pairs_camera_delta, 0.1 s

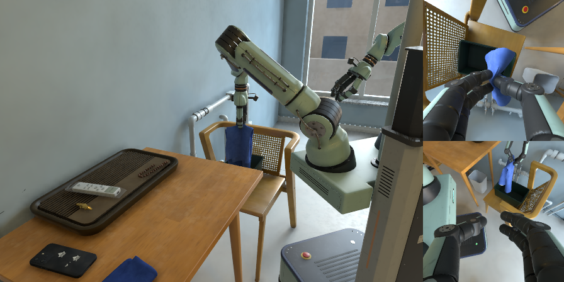R 587 -207 1422, -59 76 26, -7 -38 92, 26, tips 0 -25 176, 15 23 178, -15 24 178. L 147 -84 1558, 4 90 43, -19 42 -89, 0, tips 0 11 175, 15 -10 177, -15 -11 177. Camera 1384, -4 -91 -41

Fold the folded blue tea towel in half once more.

R: position x=+0 y=+0 z=+0 rotation rx=+0.0 ry=+0.1 rz=+0.0 grip=+1 thumb thumb_x=+0 thumb_y=+0 thumb_z=+0 index index_x=+0 index_y=+0 index_z=+0 middle middle_x=+0 middle_y=+0 middle_z=+0 | L: position x=+0 y=-8 z=-29 rotation rx=-1.3 ry=-12.7 rz=-6.2 thumb thumb_x=+0 thumb_y=-7 thumb_z=-3 index index_x=+0 index_y=+5 index_z=-2 middle middle_x=+0 middle_y=+4 middle_z=-1
